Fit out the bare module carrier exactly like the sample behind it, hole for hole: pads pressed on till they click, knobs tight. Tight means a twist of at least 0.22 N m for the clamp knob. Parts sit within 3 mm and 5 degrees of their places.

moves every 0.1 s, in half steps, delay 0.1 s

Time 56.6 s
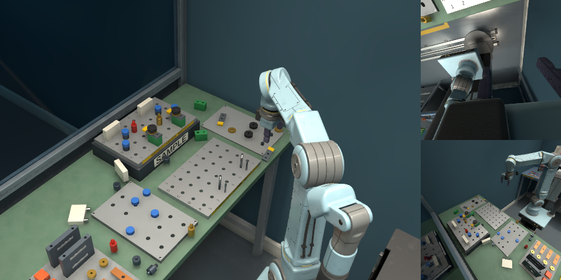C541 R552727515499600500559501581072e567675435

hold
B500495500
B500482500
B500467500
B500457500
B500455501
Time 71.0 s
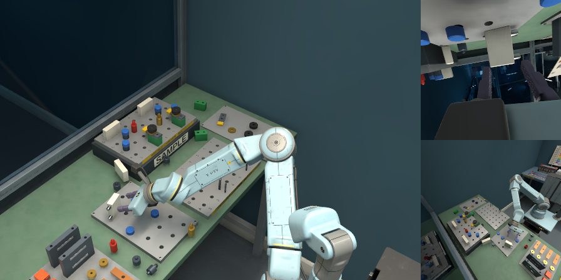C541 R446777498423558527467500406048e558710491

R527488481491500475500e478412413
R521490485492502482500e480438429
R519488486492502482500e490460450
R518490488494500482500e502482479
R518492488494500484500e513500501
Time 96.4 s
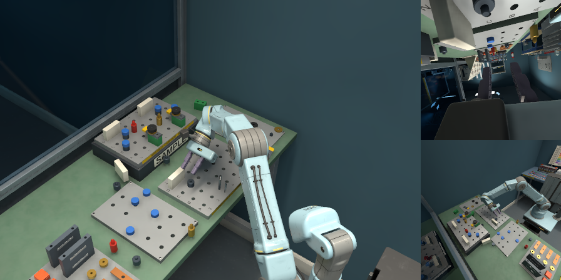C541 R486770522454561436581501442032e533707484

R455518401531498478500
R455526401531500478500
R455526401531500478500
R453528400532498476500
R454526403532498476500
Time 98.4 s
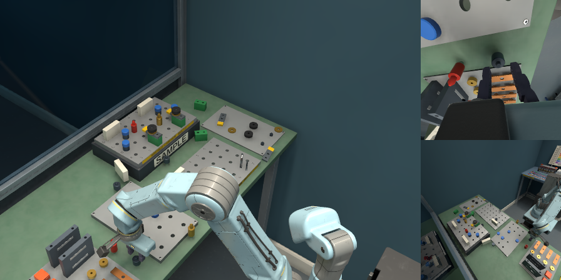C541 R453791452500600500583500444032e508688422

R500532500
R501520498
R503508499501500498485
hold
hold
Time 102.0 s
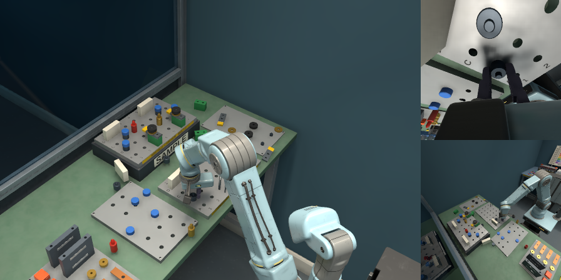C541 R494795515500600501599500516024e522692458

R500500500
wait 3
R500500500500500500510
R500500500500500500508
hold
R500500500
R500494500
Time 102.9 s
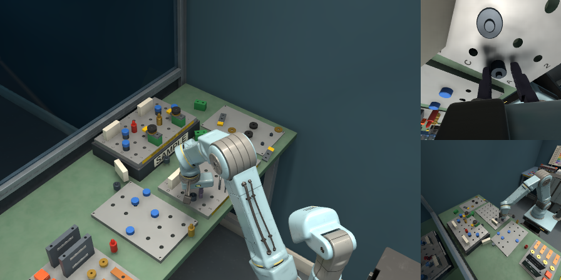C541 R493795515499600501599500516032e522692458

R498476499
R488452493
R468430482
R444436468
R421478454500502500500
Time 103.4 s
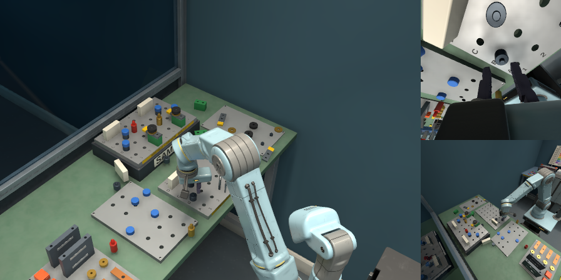C541 R489783512499600502599500516032e524688451

R407520448498502499503
R403540447498502499500
R415542449498502499500
R439530464
R464518478
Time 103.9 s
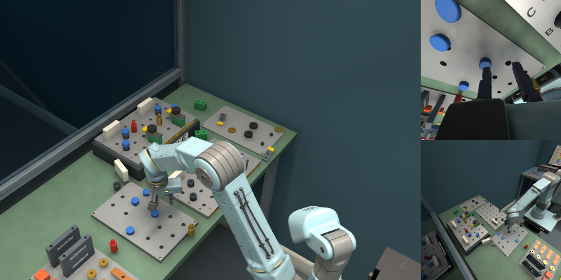C541 R464789497500600500599500514035e511693448

R484508491
R496502498
hold
hold
R502510501
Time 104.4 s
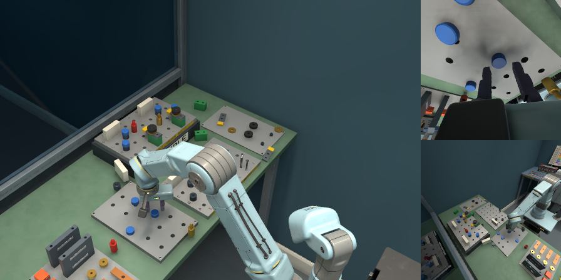C541 R462790496500600500599500514035e509694448

R502520501
R502526501
R500524500
R500516500
R502506501
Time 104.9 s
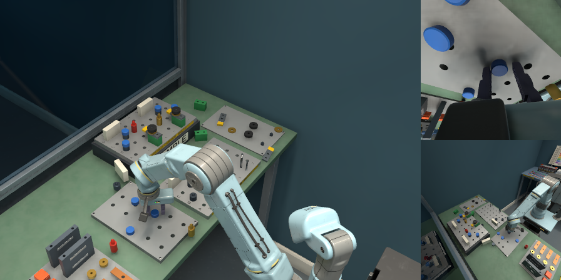C541 R462796496500600500599500514035e507696449

hold
R500500500
R498500499500502500484
hold
R500500500
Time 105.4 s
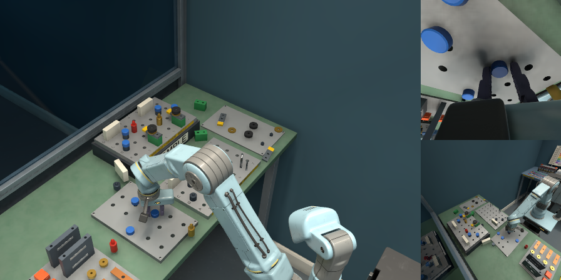C541 R462796496500600500599500513026e507696449

hold
R502498501
R504484502
R510470506500500500490
R538466522500498500500
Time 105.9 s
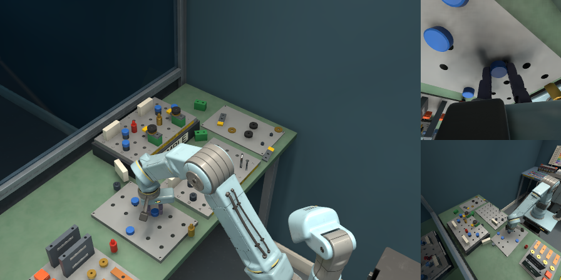C541 R464792497500600500599500514026e509694449

R568468539
R584470548500498500500
R589474552500498500500
R591476553
R582482547498498499500
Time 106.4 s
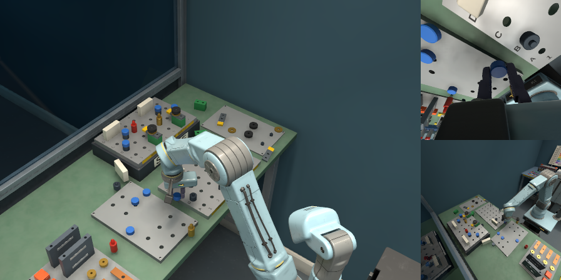C541 R485785510500600500599500515025e522689452

R556500532
R529518519
R508516506
hold
hold
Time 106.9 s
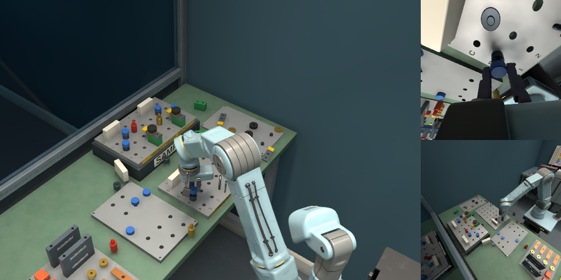C541 R493786514500600500599500516025e524690455

hold
R500506500503500499500
R502510501505500498500
R502514501
R503514499
R500516500
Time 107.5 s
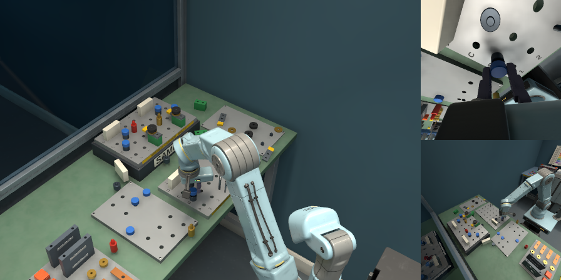C541 R493789514501600502599499516025e523690455

R500518500
R500518500
R500518500
R500520500
R500518500
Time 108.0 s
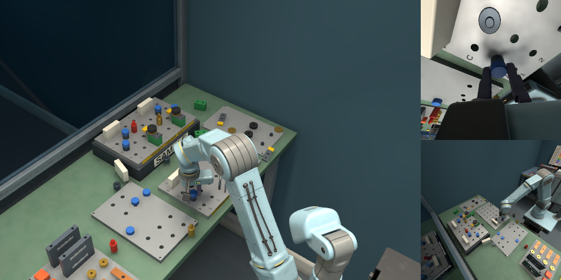C541 R493791514501600503599498516026e523691456

R500512500
R500504500
hold
hold
R500500500500500500500
hold
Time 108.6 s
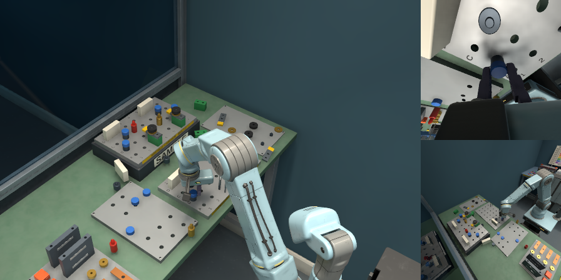C541 R493791514501600502599499516025e523691456

hold
hold
R500500500500500500510
R500500500500500500508
hold
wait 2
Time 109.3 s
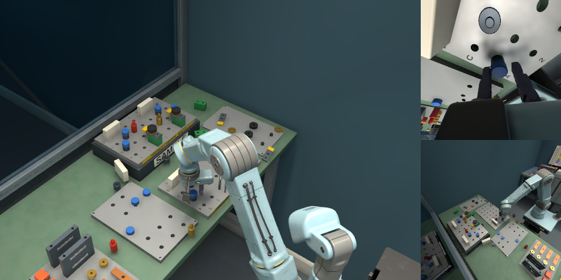C541 R493791514501600502599499516034e523691456

R498486499
R494466500
R470448505500496500500
R440438510497492501500
R410462514497488501500
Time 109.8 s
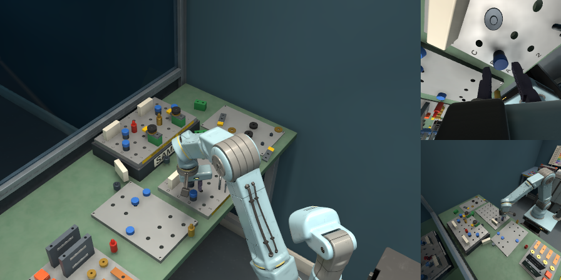C541 R487780515501600502598499519034e523689453

R390496519500486500500
R381518520500486500500
R379522519500486500500
R379522519499484502500
R381522520499484502500
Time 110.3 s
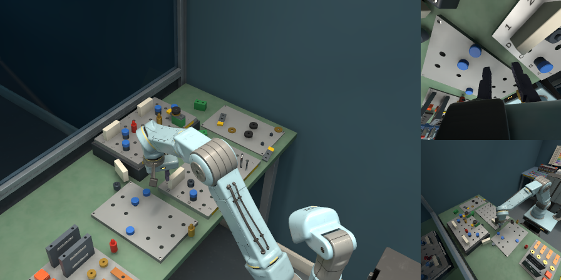C541 R455782520501600501595499532034e505704462

R391520517499486502500
R394520516500488500500
R412518513500490500500
R434514512499492502500
R459508509499494502500
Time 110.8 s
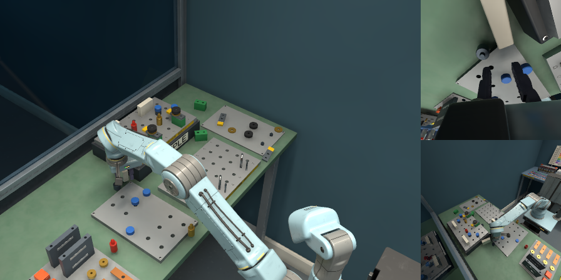C541 R431787524501600500591499542034e489727469

R481504503
R496500500
hold
hold
R500514500
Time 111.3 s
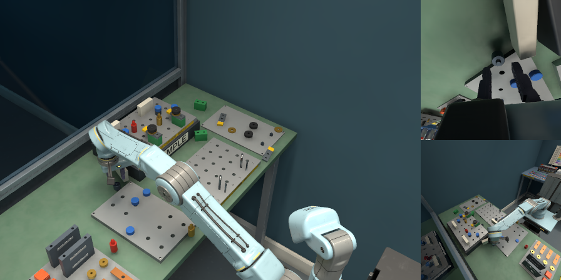C541 R427787524500600500590500544034e488730470

R500528500
R500536500
R500532500
R502522501
R502508501500500500483
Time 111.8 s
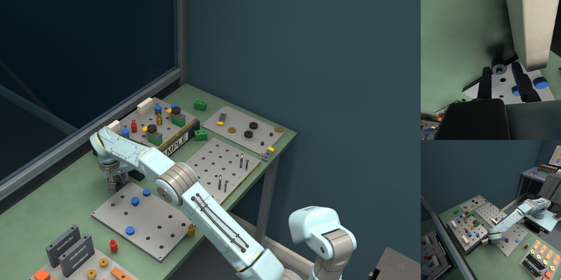C541 R427795524500600500590500544034e487732471

hold
hold
hold
hold
hold
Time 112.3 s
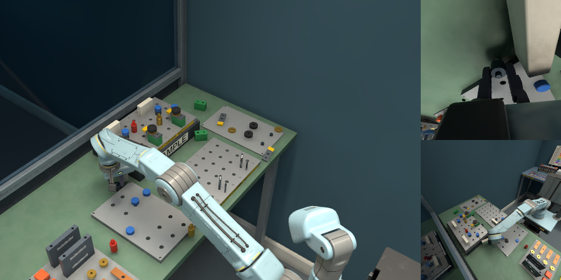C541 R427795525500600500590500544024e487732471

R500496500500500500490
R500478500
R502454501
R507420503
R520398508
R555414523
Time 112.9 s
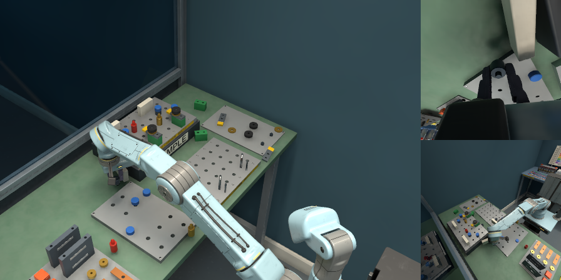C541 R428782525500600500590500544024e489728470

R590444538
R609482545500502500500
R613508545
R615520546
R616520548
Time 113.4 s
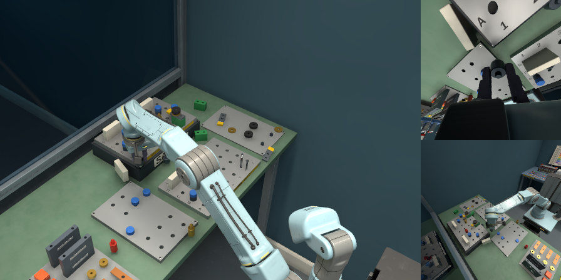C541 R457775537500600500590500543024e506712473

R616520548
R613520547
R613520545500502500500
R617520547
R613518545
